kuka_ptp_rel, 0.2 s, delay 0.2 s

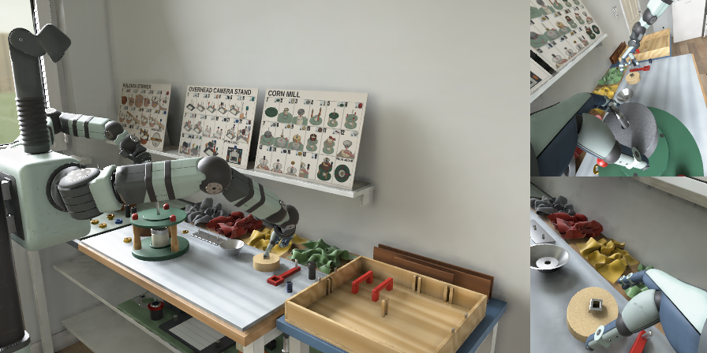R joints 106 43 23 64 -14 -35 -37, 605 -318 78, -13 43 -89, 96 28 0, 81, tips 13 -10 103, 20 90 104, 6 90 105, -8 34 55. L joints 121 49 63 114 33 -20 -50, 451 80 221, -28 -29 -91, -71 71 -1, 78, tips 12 6 104, 20 -84 105, 5 -85 106, -8 -37 47. Torso joints 788. Base. Camera -375 -1211 657, 70 66 -25, 68 -73 -1

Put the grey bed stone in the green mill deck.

R: GRIP(80.0)
L: PTP_REL {A1 -0.54, A2 -0.10, A3 -0.30, A4 0.02, A5 -0.44, A6 0.52, A7 -0.32}
L: GRIP(62.7)
